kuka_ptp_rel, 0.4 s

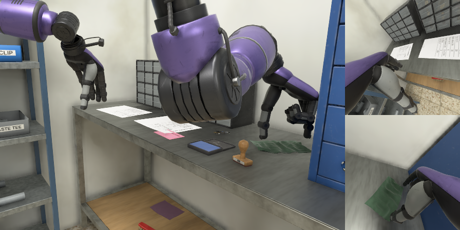R joints 4 15 22 97 -17 -85 54, 589 -803 950, 0 0 -100, 22 -97 0, 93, tips 26 1 218, 26 164 219, 11 76 130, -18 70 116, -37 68 104. L joints 62 14 -91 88 25 -75 85, 764 -24 1009, 0 0 -100, -100 0 0, 168, tips 26 19 216, 37 -182 218, 7 -183 219, -22 -184 213, -49 -181 180. Torso joints 793. Camera -349 -502 1207, 97 11 -22, 11 -99 1

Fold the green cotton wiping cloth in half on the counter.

R: PTP_REL {A1 0.83, A2 -0.11, A3 -0.35, A4 -1.06, A5 -0.51, A6 0.11, A7 0.36}
R: GRIP(82.2)
R: SET_thumb({thumb_x 0.2, thumb_y 8.1, thumb_z -0.1})
R: SET_index({index_x 0.1, index_y -7.4, index_z 0.4})
